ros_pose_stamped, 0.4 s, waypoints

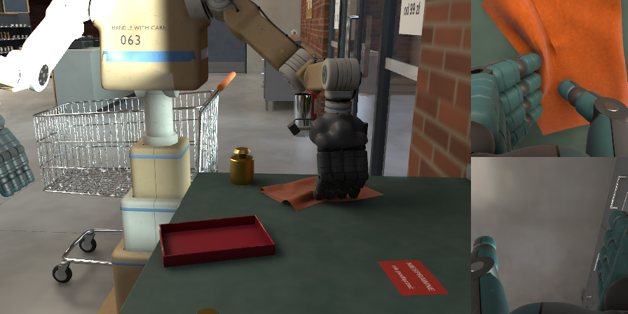R 662 -241 77, 0 0 -100, 0 100 0, 156, tips 0 -96 181, 43 93 184, 14 93 184, -14 93 184, -43 93 184. L 515 557 27, -3 -1 -100, -97 -23 3, 24, tips 0 26 180, 43 -23 183, 14 -23 183, -14 -23 183, -43 -23 183. Camera 1566 424 401, -96 -9 -28, -9 100 -1
right_pose: {position: {x: 0.6617, y: -0.2414, z: 0.0770}, orientation: {x: 0.000, y: -1.000, z: 0.001, w: 0.002}}
right_gripper: {position: 0.1564}
right_thumb: {thumb_x: 0.0000, thumb_y: -0.0958, thumb_z: 0.1806}
right_index: {index_x: 0.0427, index_y: 0.0929, index_z: 0.1837}
right_middle: {middle_x: 0.0142, middle_y: 0.0929, middle_z: 0.1837}
right_ring: {ring_x: -0.0142, ring_y: 0.0929, ring_z: 0.1837}
right_little: {little_x: -0.0427, little_y: 0.0929, little_z: 0.1837}
left_pose: {position: {x: 0.5150, y: 0.5574, z: 0.0274}, orientation: {x: 0.784, y: -0.620, z: -0.008, w: 0.012}}
left_gripper: {position: 0.0238}
left_thumb: {thumb_x: 0.0000, thumb_y: 0.0265, thumb_z: 0.1805}
left_index: {index_x: 0.0427, index_y: -0.0231, index_z: 0.1831}
left_middle: {middle_x: 0.0142, middle_y: -0.0231, middle_z: 0.1831}
left_ring: {ring_x: -0.0142, ring_y: -0.0231, ring_z: 0.1831}
left_little: {little_x: -0.0427, little_y: -0.0231, little_z: 0.1831}

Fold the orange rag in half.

right_pose: {position: {x: 0.6616, y: -0.2413, z: 0.0773}, orientation: {x: 0.000, y: -1.000, z: 0.001, w: 0.001}}
left_pose: {position: {x: 0.4539, y: 0.5501, z: 0.0253}, orientation: {x: 0.748, y: -0.664, z: -0.011, w: 0.017}}
left_gripper: {position: 0.0244}
left_thumb: {thumb_x: 0.0000, thumb_y: 0.0263, thumb_z: 0.1808}
left_index: {index_x: 0.0427, index_y: -0.0236, index_z: 0.1833}
left_middle: {middle_x: 0.0142, middle_y: -0.0236, middle_z: 0.1833}
left_ring: {ring_x: -0.0142, ring_y: -0.0236, ring_z: 0.1833}
left_little: {little_x: -0.0427, little_y: -0.0236, little_z: 0.1833}
